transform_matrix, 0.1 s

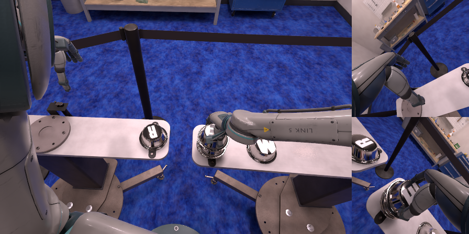R 495 -8 99, -2 -3 -100, 86 50 -3, 82, tips 15 -1 123, 24 96 121, 6 96 123, -8 29 64, -17 31 57. L 429 418 335, 0 0 -100, -94 -33 0, 93, tips 15 10 122, 21 -103 119, 4 -105 123, -13 -106 119, -28 -102 98. Camera 120 21 697, 55 17 -81, 29 -96 0
right matrix: -0.502 0.865 -0.022 0.495 0.865 0.501 -0.028 -0.008 -0.013 -0.033 -0.999 0.099; gripper: 0.082; thumb: 0.015 -0.001 0.123; index: 0.024 0.096 0.121; middle: 0.006 0.096 0.123; ring: -0.008 0.029 0.064; little: -0.017 0.031 0.057
left matrix: 0.330 -0.944 0.001 0.429 -0.944 -0.330 0.001 0.418 0.000 -0.001 -1.000 0.335; gripper: 0.093; thumb: 0.015 0.010 0.122; index: 0.021 -0.103 0.119; middle: 0.004 -0.105 0.123; ring: -0.013 -0.106 0.119; little: -0.028 -0.102 0.098

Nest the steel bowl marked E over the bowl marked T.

right matrix: -0.501 0.865 -0.021 0.494 0.866 0.500 -0.029 -0.008 -0.014 -0.033 -0.999 0.085; gripper: 0.067; thumb: 0.017 0.032 0.120; index: 0.023 0.081 0.123; middle: 0.006 0.081 0.123; ring: -0.008 0.029 0.063
